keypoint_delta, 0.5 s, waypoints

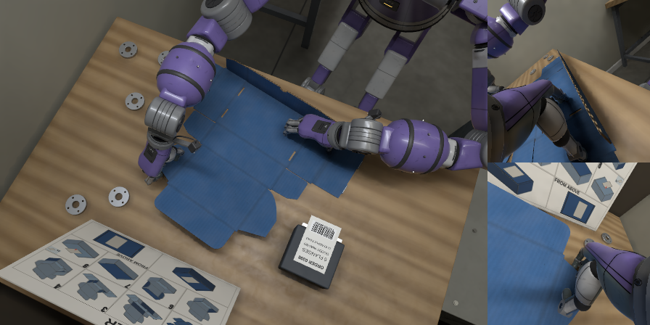R -202 965 283, 17 97 17, -71 24 -66, 27, tips 16 18 107, 16 77 107, 6 44 75, -10 40 66. L 171 977 370, -3 100 2, 84 3 -54, 96, tips 15 12 122, 21 -104 125, 4 -107 125, -13 -107 122. Base. Camera 1792, -1 96 29, 100 1 0

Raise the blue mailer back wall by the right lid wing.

R513468520493505490499500495t500500500i500500500m500500499r500500500 L499513500498499505506500500t498495501i500499500m499496500r500501500 B500500500
